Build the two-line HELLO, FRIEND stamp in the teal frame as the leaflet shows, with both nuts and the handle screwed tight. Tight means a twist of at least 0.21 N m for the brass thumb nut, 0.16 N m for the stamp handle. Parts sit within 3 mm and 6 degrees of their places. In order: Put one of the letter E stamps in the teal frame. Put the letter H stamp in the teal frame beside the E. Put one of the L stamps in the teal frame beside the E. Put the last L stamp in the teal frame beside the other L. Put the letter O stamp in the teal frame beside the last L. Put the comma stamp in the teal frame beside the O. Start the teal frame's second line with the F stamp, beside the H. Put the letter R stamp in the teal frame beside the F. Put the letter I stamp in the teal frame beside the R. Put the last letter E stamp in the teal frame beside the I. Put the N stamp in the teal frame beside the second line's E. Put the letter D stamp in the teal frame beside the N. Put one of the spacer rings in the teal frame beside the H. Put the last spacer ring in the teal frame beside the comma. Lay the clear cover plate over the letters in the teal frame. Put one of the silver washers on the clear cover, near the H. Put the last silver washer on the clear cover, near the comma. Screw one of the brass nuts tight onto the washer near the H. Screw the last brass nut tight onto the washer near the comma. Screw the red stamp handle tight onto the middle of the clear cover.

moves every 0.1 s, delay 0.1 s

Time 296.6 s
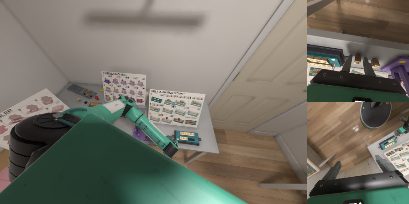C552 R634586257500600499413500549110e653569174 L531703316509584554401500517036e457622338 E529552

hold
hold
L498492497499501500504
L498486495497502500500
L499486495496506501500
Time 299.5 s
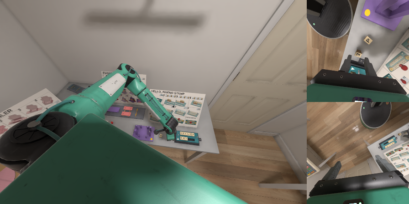C552 R634586256500600499413500549110e653569173 L531692315505600501503499600040e465584358 E529552

L498498501500511504500e503502499
L498498502500508503500
L498499501500506502500
L498502500
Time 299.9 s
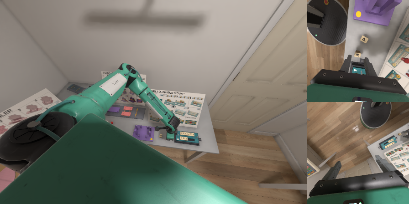C552 R634586256500600499413500549110e653569173 L531691316501600500515500599040e466584358 E529552

L498505499501501500500
L499505499
L500503499
L500501499500500500500
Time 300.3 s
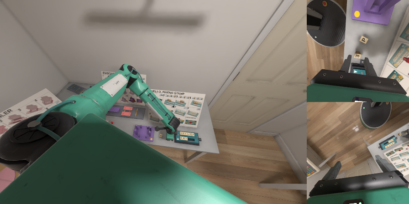C552 R634586256500600499413500549110e653569173 L531693316500600501517499599040e467584357 E529552

L499500500
L498500500
hold
hold
